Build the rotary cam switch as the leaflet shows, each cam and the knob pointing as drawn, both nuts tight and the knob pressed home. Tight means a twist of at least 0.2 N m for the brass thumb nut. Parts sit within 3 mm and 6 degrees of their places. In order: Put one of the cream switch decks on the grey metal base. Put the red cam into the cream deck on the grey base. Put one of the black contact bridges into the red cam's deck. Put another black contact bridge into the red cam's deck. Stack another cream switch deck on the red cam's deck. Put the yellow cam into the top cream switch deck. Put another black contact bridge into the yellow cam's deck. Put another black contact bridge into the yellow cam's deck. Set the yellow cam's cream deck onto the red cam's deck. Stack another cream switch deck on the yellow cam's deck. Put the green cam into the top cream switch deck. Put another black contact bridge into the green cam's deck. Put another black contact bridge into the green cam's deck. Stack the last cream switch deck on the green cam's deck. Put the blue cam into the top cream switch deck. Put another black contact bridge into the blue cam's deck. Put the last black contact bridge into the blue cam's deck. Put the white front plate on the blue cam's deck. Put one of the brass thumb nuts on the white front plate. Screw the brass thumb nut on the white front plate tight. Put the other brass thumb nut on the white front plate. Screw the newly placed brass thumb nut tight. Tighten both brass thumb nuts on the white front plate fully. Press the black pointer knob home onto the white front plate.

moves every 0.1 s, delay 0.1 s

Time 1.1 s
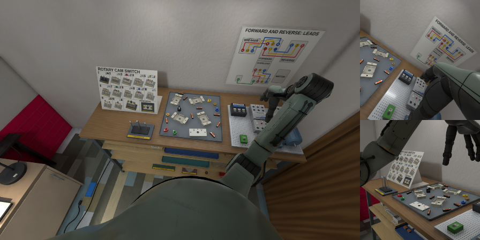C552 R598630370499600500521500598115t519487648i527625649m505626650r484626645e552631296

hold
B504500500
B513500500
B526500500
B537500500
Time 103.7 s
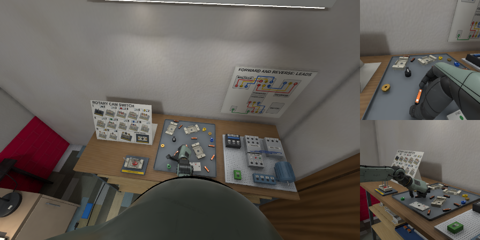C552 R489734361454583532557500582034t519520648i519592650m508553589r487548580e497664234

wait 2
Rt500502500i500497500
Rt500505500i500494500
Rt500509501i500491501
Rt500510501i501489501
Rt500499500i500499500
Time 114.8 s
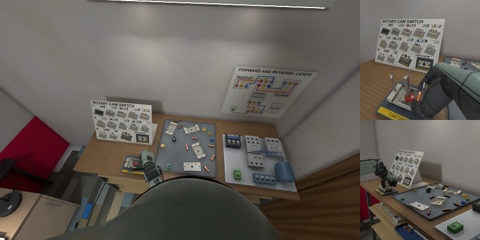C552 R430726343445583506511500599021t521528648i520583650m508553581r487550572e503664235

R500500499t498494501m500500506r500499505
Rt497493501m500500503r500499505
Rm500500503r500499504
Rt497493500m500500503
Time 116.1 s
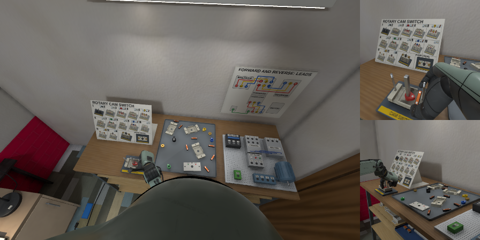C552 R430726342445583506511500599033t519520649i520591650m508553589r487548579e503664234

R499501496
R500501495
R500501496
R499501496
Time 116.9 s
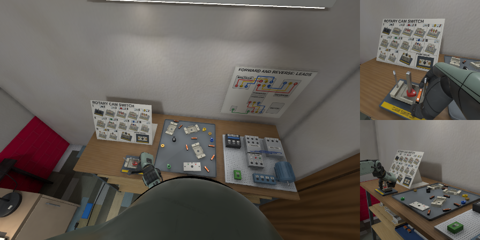C552 R429727339445583506511500599033t519520649i520591650m508553589r487548579e504663233

hold
hold
hold
R500495500
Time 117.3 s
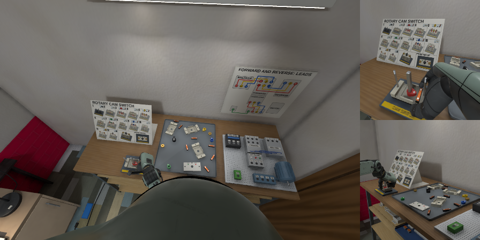C552 R429727339445583506511500599033t519520649i520591650m508553589r487548579e505663232

R501491500
R505489500500500499500
R510487500
R515483499500500498500
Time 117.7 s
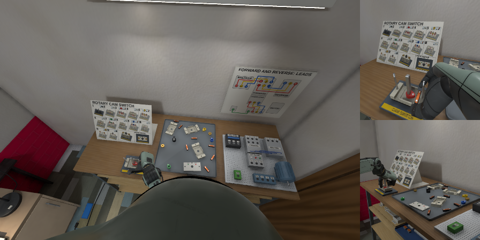C552 R431723339445583506511500599033t519520649i520591650m508553589r487548579e505663232

R519481499500499496500
R522483500500499495500
R523486503500499494500
R524492508500499490500
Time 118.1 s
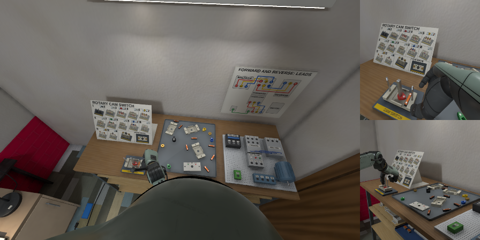C552 R440715339450586506510499599033t519520649i520591650m508553589r487548579e506663227

R526497514500499487500
R528500517500499485500
R529501518501498485500
R530501518501498485500
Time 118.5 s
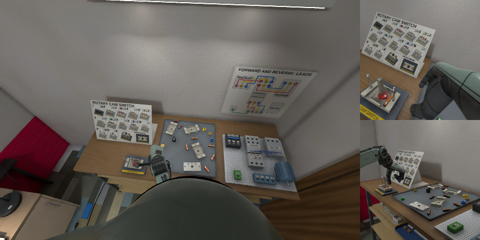C552 R453714345468594505508497600033t519520649i520591650m508553589r487548579e503663230

R530500517500499484500
R530500517500499484500
R529501518501498484500
R529501518501498484500
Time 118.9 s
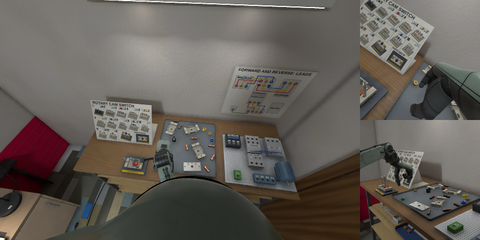C552 R467715353490599505504495600033t519520649i520591650m508553589r487548579e500664236

R530501518501499484500
R531501518501499484500
R529501518501498484500
R529502517500498484500
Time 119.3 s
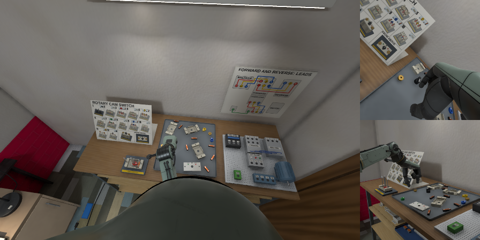C552 R482715361513599506500494600033t519520649i520591650m508553589r487548579e498664242

R529501517501499485500
R527502515501499486500
R524503514501499487500
R519506511501499490500
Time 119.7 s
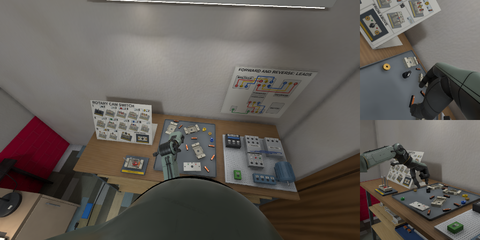C552 R497716369537593507496494600033t519520649i520591650m508553589r487548579e496664249

R515509508501499493500
R513513506500499495500
R512515506500499496500
R511516505501500496500
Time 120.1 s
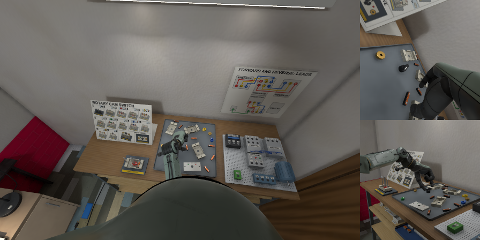C552 R503721372544589508494494600033t519520649i520591650m508553589r487548579e496664252

R511516504501500497500
R509513504500500498500
R507509503500500498500
R503505501
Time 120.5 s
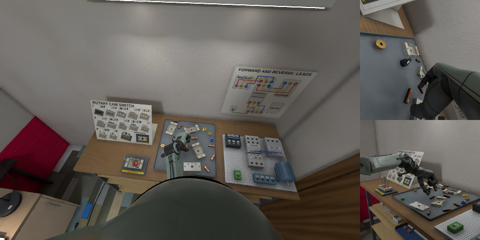C552 R508727374548587508494494600033t519520649i520591650m508553589r487548579e496664254

hold
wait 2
Rt500497501i500505501m499500505r500500501
Rt500487502i502516502m498504524r500498515
Rt500475501i503525501m497529550r498513546
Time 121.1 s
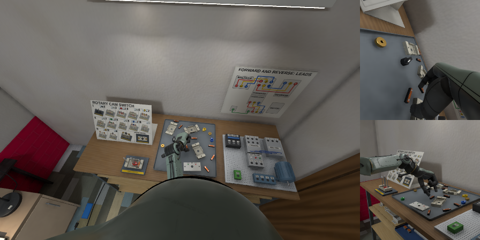C552 R508727374548587508494494600034t519520649i520592650m508552590r487548579e496664254

Rt501473498i506525498m498556552r497546563
Rt501480496i503515497m499567534r497575548
Rt500490497i504508498r499565520
Rt500495499m500523501
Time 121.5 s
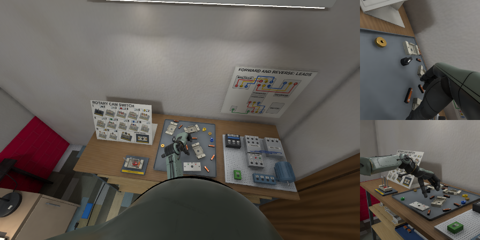C552 R508727374548587508494494600106t520490648i525618651m505613650r483603647e496664254

Rr500513498
hold
hold
R500501500t500506501i500498500m500498500r500498500
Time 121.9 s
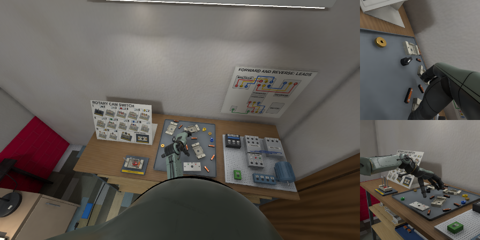C552 R508727374548587508494494600115t520487647i527625649m505626650r484626645e496664254

Rt500510501i500495501m500495500r500494500
R500502500t500512501i501492501m500491500r500491500
R500503500t500507500i501491500m500490500r500490500
R501504500500499500500t500506500i500490500m500489500r500490500
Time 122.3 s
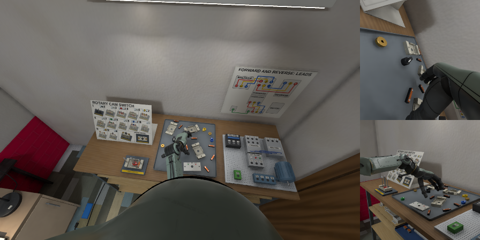C552 R508728374548587508494494600102t520498649i527618650m505619650r484619645e496664254

R501504500t500506500i500490500m500489500r500489500
R500505500t500508500i500490500m500489500r500489500
R500505500t500507500i500489500m500489500r500489500
R500505500t500508500i500489500m500489500r500490500
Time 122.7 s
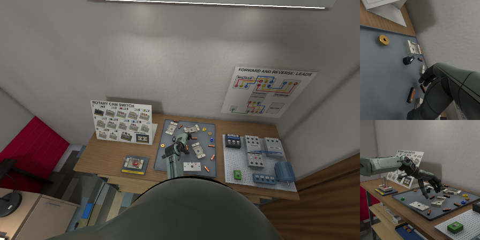C552 R508730374548587509493494600080t520506649i527605650m505605650r484605645e496664254

R500505500t500509500i500496500m500495500r500495500
R500505500t500511500i500496500m500495500r500495500
R500504500500499500500t500511500i500495500m500495500r500495500
R500504500t500503500i500495500r500495500
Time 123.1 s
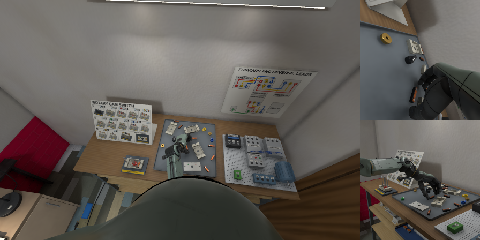C552 R508732374548587509493494600061t520517649i527597650m505596650r484597645e496664254

R500503500t500503500i500495500m500495500r500495500
R500502500t500501500i500499500m500499500
R501502500t500507499i500496499m500499499
Rt500501500i500498500m500499500
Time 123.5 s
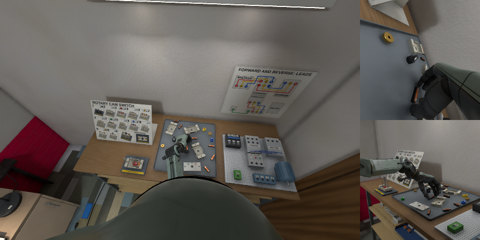C552 R508733374548587509492494600052t519521649i527591650m505592650r484591645e496664255

Rt500503500i500498500
Rt501508499i500495500m500497500
R500501500t501500500i500501500m500499500
Rt501500500i500499500m500499500r500498500
Rt500499500i500499500
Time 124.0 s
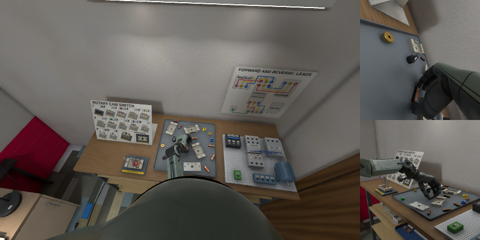C552 R508734374548587509492494600044t519526648i527588650m506589649r484591645e496664255

Rt500501500i500498500r500493500
hold
hold
R500501500
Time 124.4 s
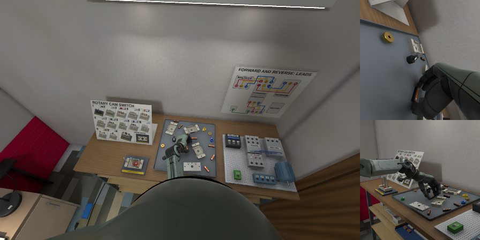C552 R508734374548587509492494600044t519525648i527588650m506589650r484585645e496664255

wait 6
Rt501503500i500497500m500499500
Rt501504500
Ri500496500m500498500r500499500
Rt501504500i500495499
Rm500498500r500498500
Rt501504500i500495499m500498500r500498500
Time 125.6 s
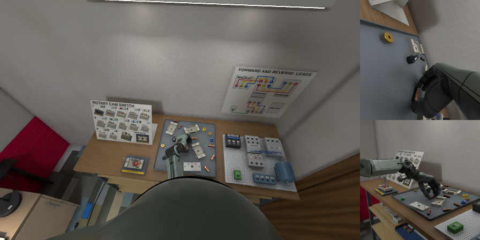C552 R508734374548587509492494600041t519527648i527587650m506587650r484583645e496664255

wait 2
Rt501504499i500495499m500499500r500499500
R501500500
R500498500
R500495500t501503500i500496500
R500492500
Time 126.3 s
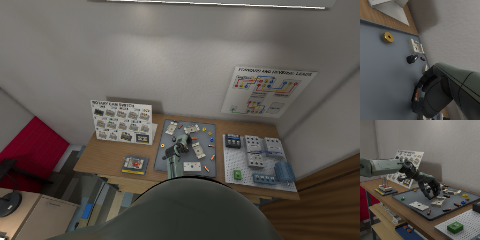C552 R508733374548587509492494600039t519528648i527586650m506585650r484580645e496664255

R500492500
R500491500t500504499
R500491500
R500495500
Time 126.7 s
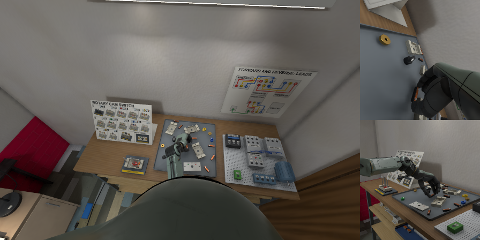C552 R508730374548587509492494600039t519527649i527586650m506585650r484580645e496664254

hold
hold
hold
R496494499
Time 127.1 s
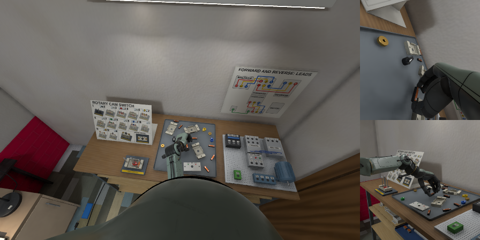C552 R508728374548587509492494600039t519527648i527586650m506585650r484580645e496664254

R491488497t501503500i500497499
R484484494500501500500m500501500
R478483492500502500500t501502500
R468483490500503499500
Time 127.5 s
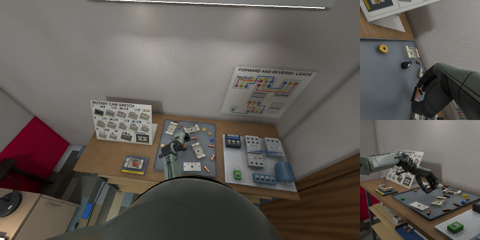C552 R501722371548587509494494600040t519527649i527586650m506586650r484580645e496664252

R460484487500504499500i500498500
R456485487500505500500
R455485487500506501500
R455484486499506500500
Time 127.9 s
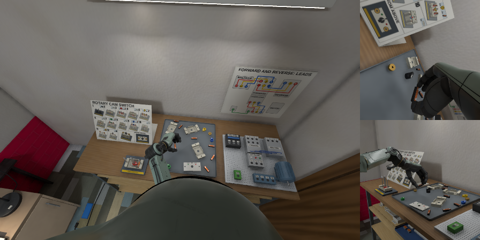C552 R485716366549587506500493600040t520527649i527586650m506586650r484580645e494664252

R454484485499505500500
R453484486499505500500
R454484487499506500500
R454484487499506501500
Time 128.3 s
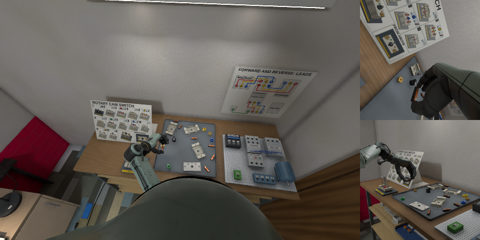C552 R465709359550587502508493599040t520527649i527586650m506586650r484580645e489663257

R455484487499505501500
R458487487499505500500
R462490488499504500500
R465495489499503500500
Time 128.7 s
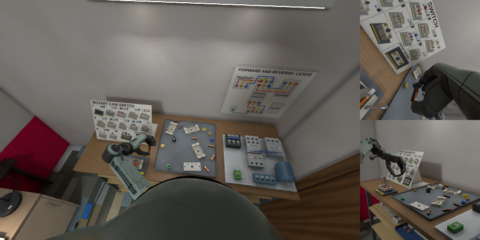C552 R446702353549587499515493599039t520527649i527585650m506586650r484580645e479661263

R466500490t500502500i500498500m500499500r500499500
R467501490500501500500i500498500
R468501490500502500500t499502500i500497500m500498500r500498500
R468501490t499504500i500495500m500496500
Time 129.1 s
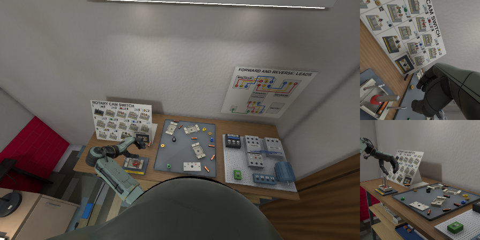C552 R431702349550587498518492598035t520530648i527582650m506585650r484579645e469658266

R469501489499501501500m500496500
R473503491499501501500t500503500m500496500
R479505493t500499500m500499500
R485508495500501501500t500501500i500498500
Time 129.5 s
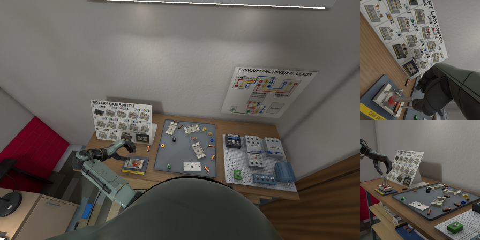C552 R419703344550587496520493598027t519534648i527578650m506580650r484578645e460654269

R489512497i500499500m500499500
R493516498t500501500m499500500
R496519499t500502500i500499500m500499500
R498522499t500501500i500501500m500498500
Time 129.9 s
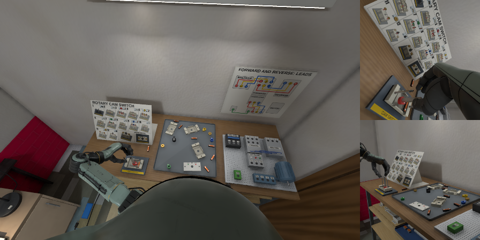C552 R414709343549587496521493598025t519534648i527577650m505580650r484578645e455652270

R499523500t500502500i500499500m500499500
R500523500t500499500i500501500m500498500
R500521500t500499500
R500517499
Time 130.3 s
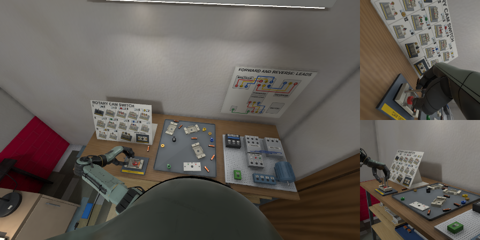C552 R414719343549587496521493598024t519535648i527577650m505578650r484578645e453650271

R500512499
R500507500
hold
hold
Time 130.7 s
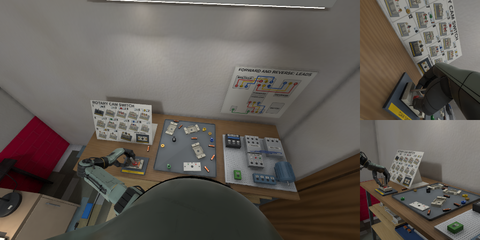C552 R414724343549587496521493598024t519534648i527577650m505578650r484578645e452650271

hold
R500495500t500498500i500502500m500502500r500502500
R500489500
R501482500t500495500i500506500m500506500r500506500
R501476500t500499500i500502500m500502500r500502500
